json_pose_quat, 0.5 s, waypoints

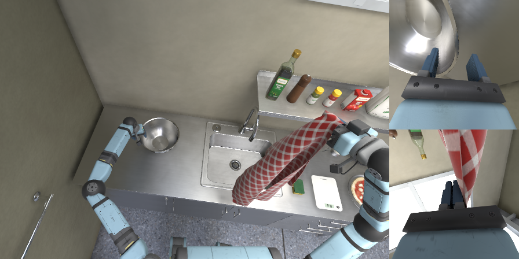R 480 -185 1784, 85 43 -30, -45 89 0, 2. L 746 516 1041, 13 -17 -98, -30 93 -20, 60. Camera 91 201 2255, 53 -2 -85, 11 -99 9
{"right": {"position": [0.480, -0.185, 1.784], "rotation": [0.573, -0.189, 0.785, 0.138], "gripper": 0.002}, "left": {"position": [0.746, 0.516, 1.041], "rotation": [0.050, -0.159, 0.981, -0.096], "gripper": 0.060}}

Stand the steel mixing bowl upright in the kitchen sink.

{"right": {"position": [0.479, -0.185, 1.784], "rotation": [0.574, -0.187, 0.785, 0.138], "gripper": 0.000}, "left": {"position": [0.751, 0.511, 1.013], "rotation": [0.051, -0.159, 0.981, -0.096]}}
